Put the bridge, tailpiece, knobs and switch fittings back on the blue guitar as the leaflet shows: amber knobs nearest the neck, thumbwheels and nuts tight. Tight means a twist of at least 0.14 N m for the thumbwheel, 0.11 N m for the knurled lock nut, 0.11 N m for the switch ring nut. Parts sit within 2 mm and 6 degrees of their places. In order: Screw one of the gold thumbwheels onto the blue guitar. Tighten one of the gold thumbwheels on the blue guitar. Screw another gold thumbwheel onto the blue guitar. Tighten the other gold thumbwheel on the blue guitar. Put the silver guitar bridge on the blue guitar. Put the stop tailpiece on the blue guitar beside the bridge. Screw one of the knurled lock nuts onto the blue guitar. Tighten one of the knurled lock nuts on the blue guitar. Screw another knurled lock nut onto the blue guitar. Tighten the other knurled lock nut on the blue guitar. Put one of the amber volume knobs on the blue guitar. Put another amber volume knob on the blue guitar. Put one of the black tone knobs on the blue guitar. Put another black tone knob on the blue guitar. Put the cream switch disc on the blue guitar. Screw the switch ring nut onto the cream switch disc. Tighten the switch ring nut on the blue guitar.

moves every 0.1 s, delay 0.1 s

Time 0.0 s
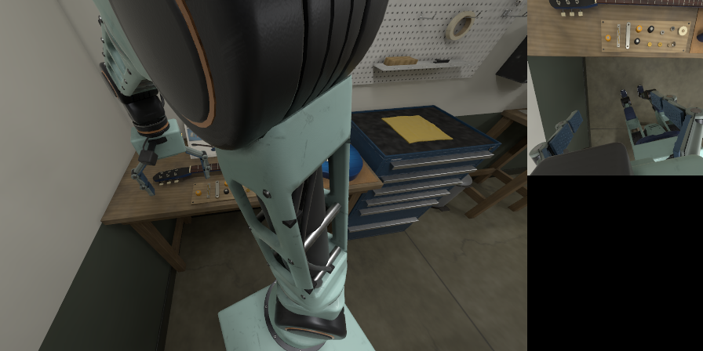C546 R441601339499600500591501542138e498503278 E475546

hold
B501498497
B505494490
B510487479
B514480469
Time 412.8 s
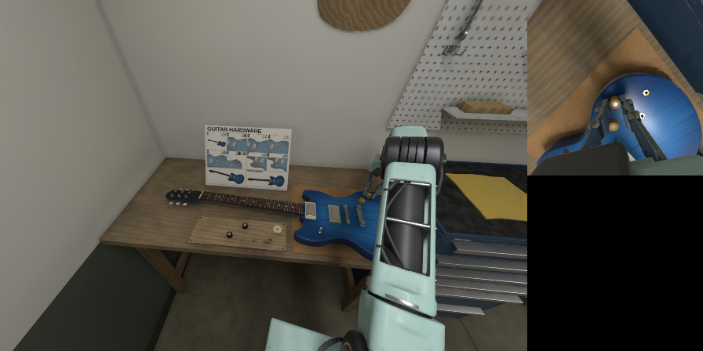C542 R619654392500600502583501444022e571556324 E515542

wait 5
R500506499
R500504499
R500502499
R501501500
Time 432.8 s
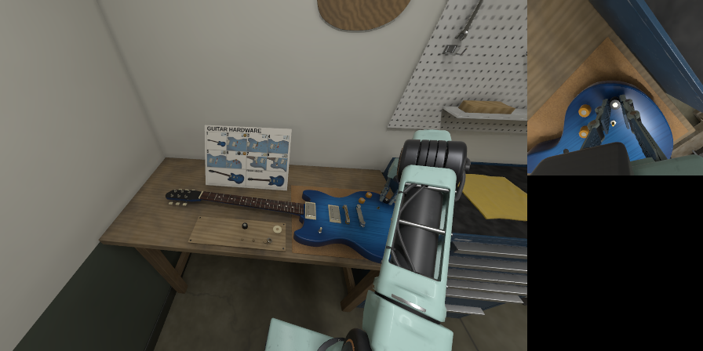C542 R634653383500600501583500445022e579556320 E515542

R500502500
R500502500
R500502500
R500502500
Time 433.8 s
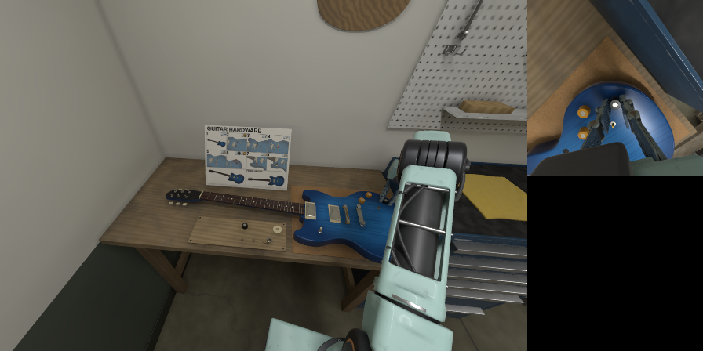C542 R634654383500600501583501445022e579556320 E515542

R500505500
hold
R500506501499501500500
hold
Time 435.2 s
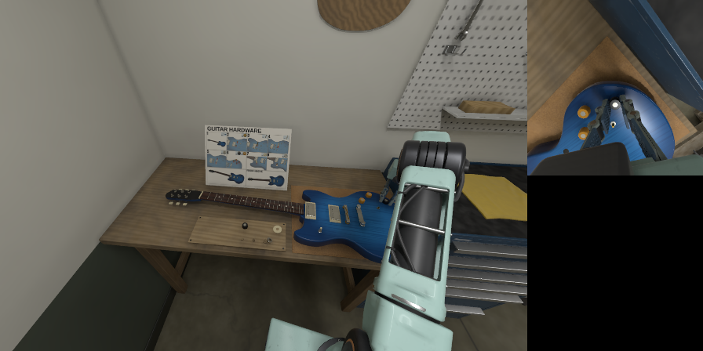C542 R634654383500600501583500444022e579556320 E515542

hold
hold
hold
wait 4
R500499500500500500490
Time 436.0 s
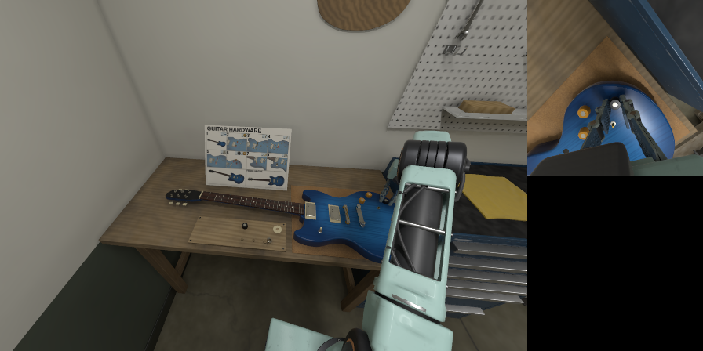C542 R634654382500600501583501444022e579556320 E515542

R500498500
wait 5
R500500500
hold
hold
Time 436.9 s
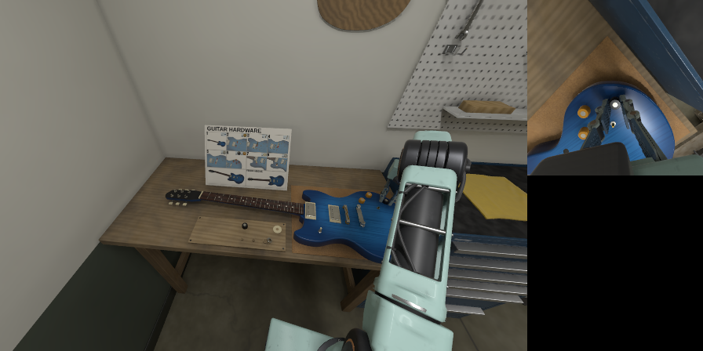C542 R634654382500600501583501444022e579556320 E515542

hold
R500500500500500500514
R500500500500500500510
hold
hold
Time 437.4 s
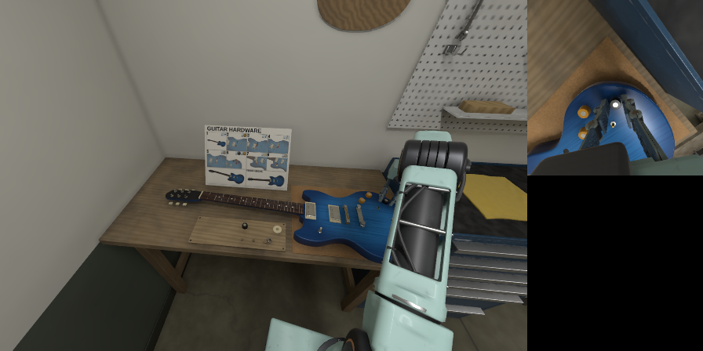C542 R634654382500600501583501444032e579556320 E515542

R500498500
R500494500
R500489500
R500486499
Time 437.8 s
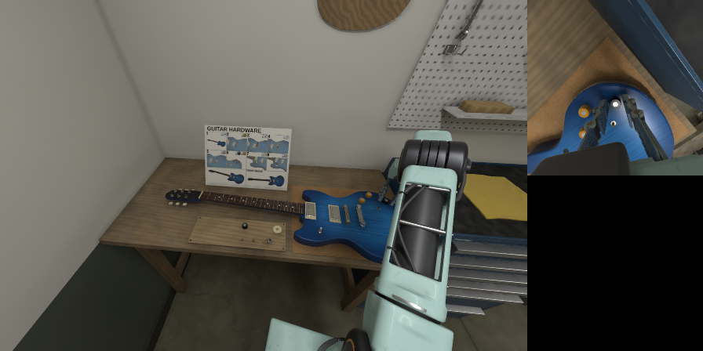C542 R634653382500600501583501444032e579555319 E515542

R500487499
R500493499
hold
hold
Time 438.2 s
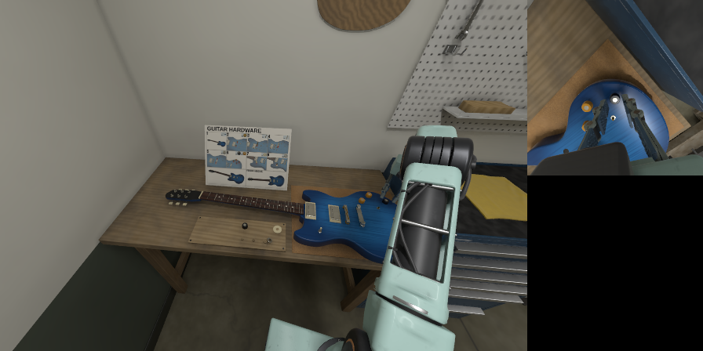C542 R634648382500600501583501444032e578553319 E515542

R499489500
R497479499
R489480498500499500500
R480489496499498500500
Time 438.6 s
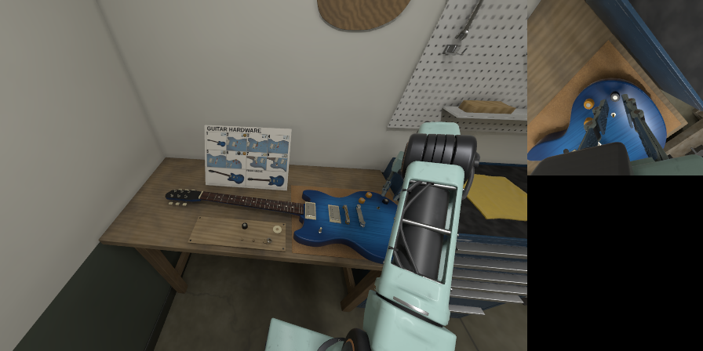C542 R633643382500600501583501444032e576549317 E515542

R474493497499498500500
R472495496500498500500
R470497495500497500500
R470497495
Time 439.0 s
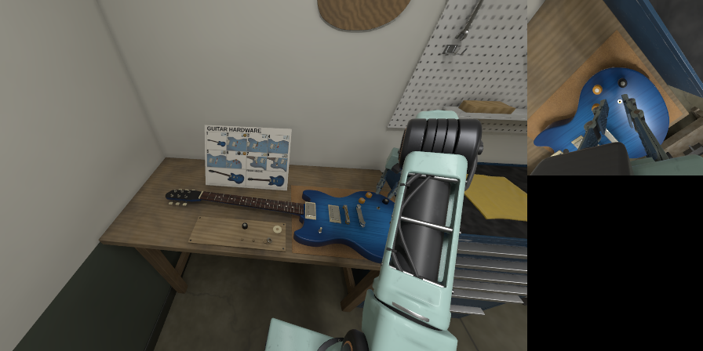C542 R621640380500600501585501447032e568540315 E515542

R469499496500498500500
R468501496500497500500
R465501496499497501500
R464501496499497501500
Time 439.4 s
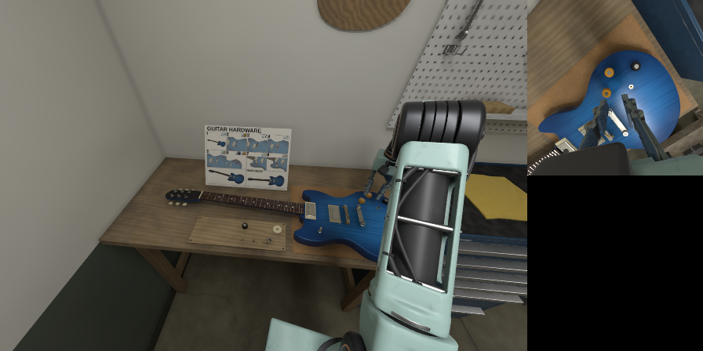C542 R608640378500600501587500451032e560533312 E515542

R463502495500497500500
R461502493500497500500
R459501492499497500500
R458500492499497501500
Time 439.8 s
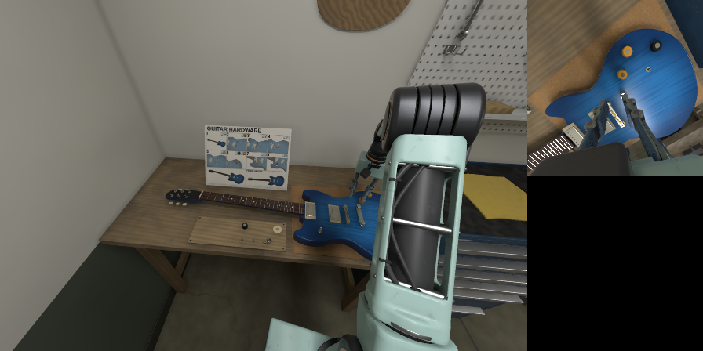C542 R591640376500600501589500455032e551527309 E515542

R458500493500496501500
R458500494500496500500
R454500494500496500500
R452500493499497500500
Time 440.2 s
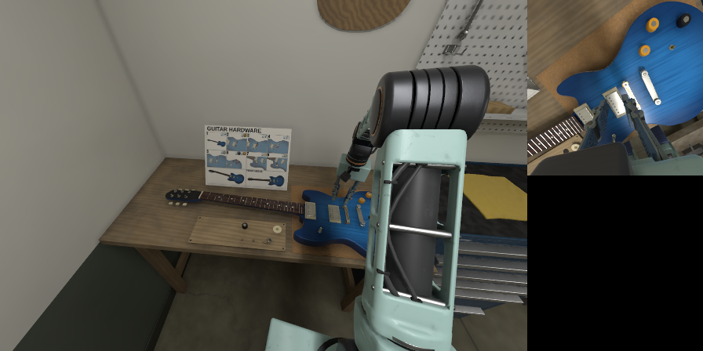C542 R572641373500600501592500460032e543522304 E515542

R452499492499497501500e478493491
R452498493500496501500
R455498493500496500500
R456499492499496500500
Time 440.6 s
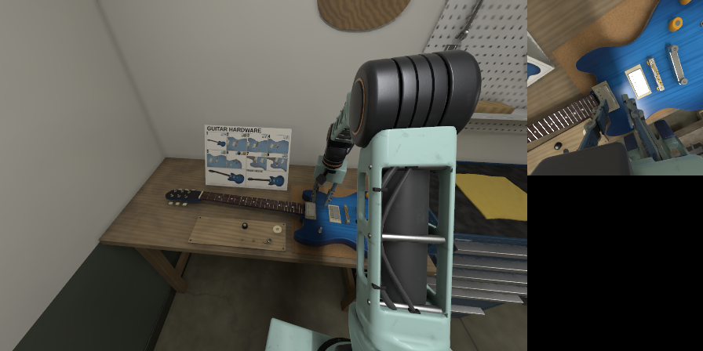C542 R551640370500600501594501465032e534519299 E515542

R456500493500496501500
R456501493500497501500
R457500493500497500500
R457499493499496500500
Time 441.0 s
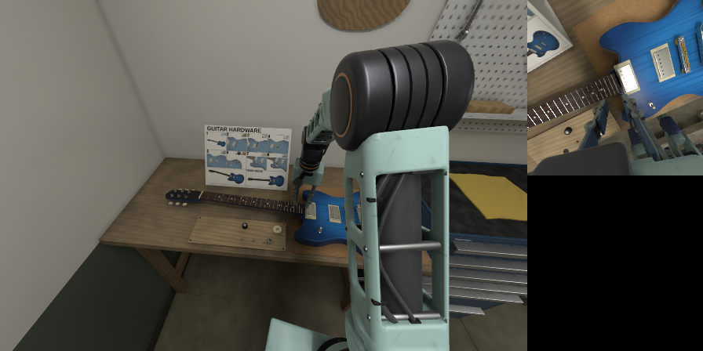C542 R532640367500600501595501470032e527517296 E515542

R458500493499496500500
R458501494500497501500
R458500494500497501500
R459499494500497500500
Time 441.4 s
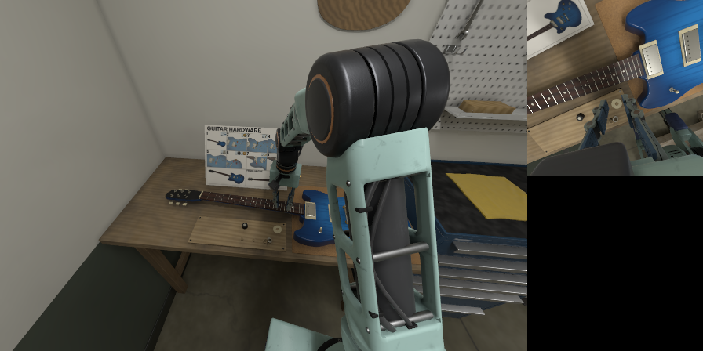C542 R513640364500600501597501475032e521517294 E515542

R461501493500497500500
R463503493500497501500
R465503493500497501500
R467504494500497500500
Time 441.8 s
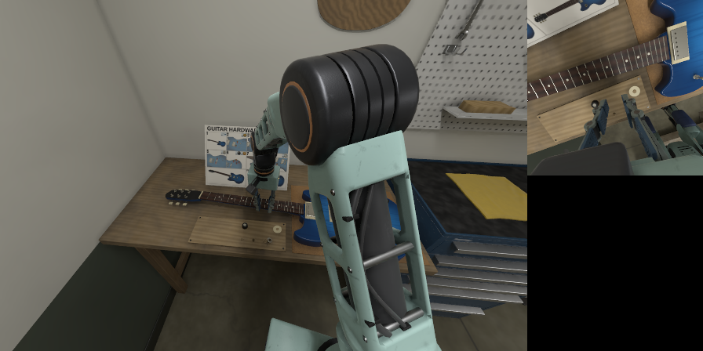C542 R497640361500600501598501480032e515518293 E515542

R469507495500497500500
R474510496500498500500
R480514497500498501500
R484519497
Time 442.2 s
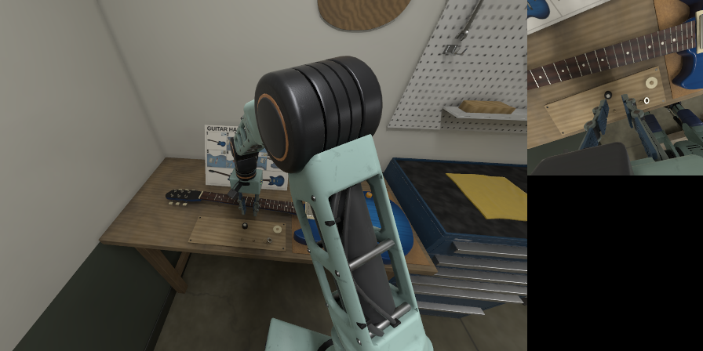C542 R484644359500600500599500483032e509521295 E515542

R489524499
R495526500
R499526500
R500524500
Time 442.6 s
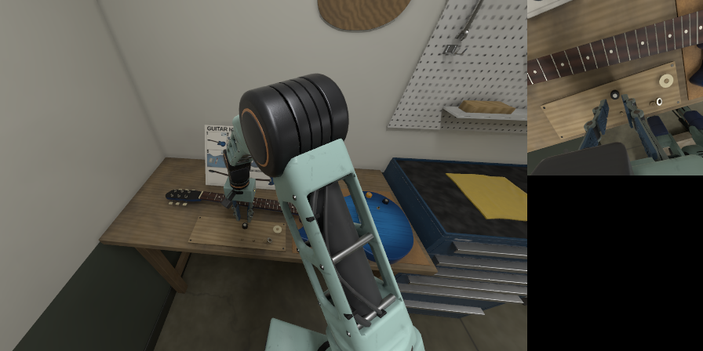C542 R480654359499600500599501484032e506526299 E515542

R500515500
hold
hold
hold
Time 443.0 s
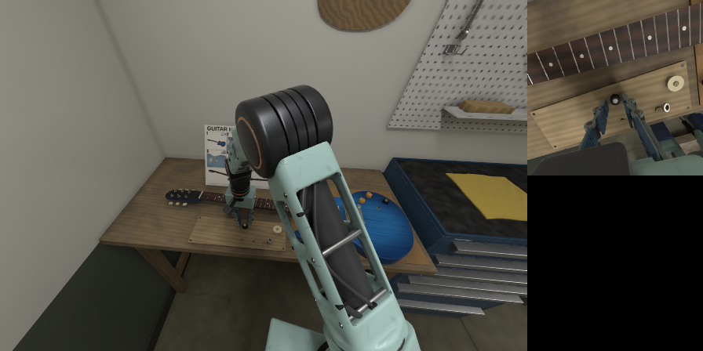C542 R480660359499600500599501484032e505528301 E515542

hold
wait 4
R500502500
R500504500
R500506501
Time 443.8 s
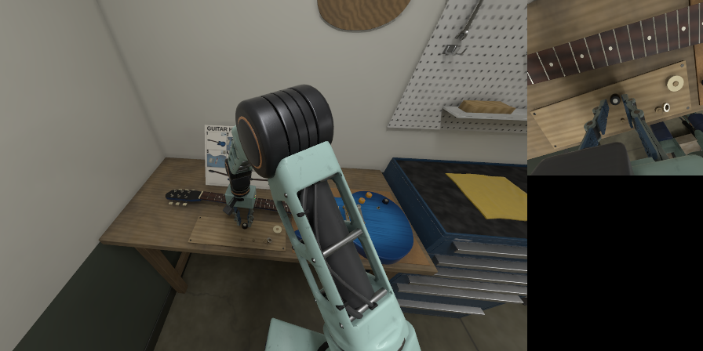C542 R480660359499600501599501484032e505529301 E515542

R501507501
R501506501
R500506500
R500505500
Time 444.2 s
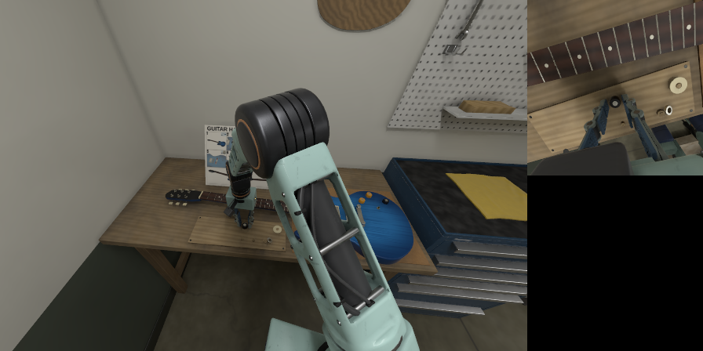C542 R481663359499600500599501484032e504530303 E515542

R500503500
hold
hold
R500500500500500500482
hold
